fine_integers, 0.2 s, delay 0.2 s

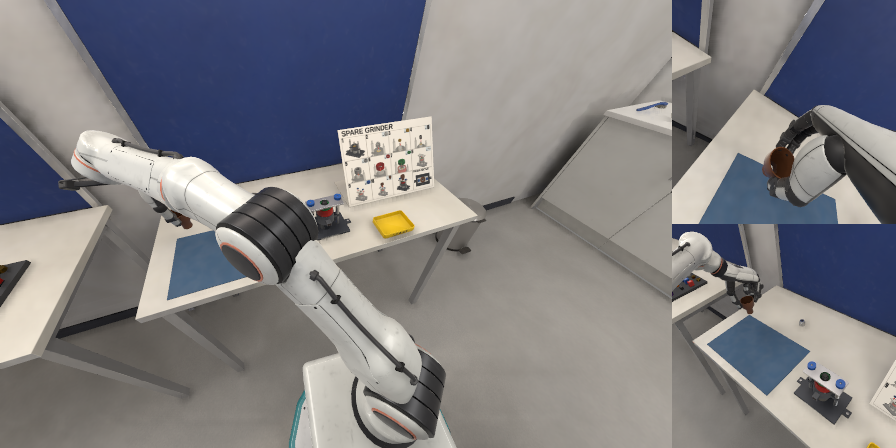R 647 490 141, 0 0 -100, 100 0 0, 49, tips 21 28 177, 33 99 178, 9 99 178, -14 61 79, -31 59 72. Camera 20 138 622, 68 -17 -72, -25 -97 0
64737,49000,14137,-22214,-22210,22,4936,2103,2836,17671,3347,9884,17821,912,9919,17795,-1417,6083,7941,-3130,5938,7212

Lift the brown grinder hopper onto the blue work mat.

64770,48953,11827,-22212,-22218,13,3448,2303,4836,17271,3242,9080,17666,886,8838,17421,-1435,6117,7896,-3078,5934,7216
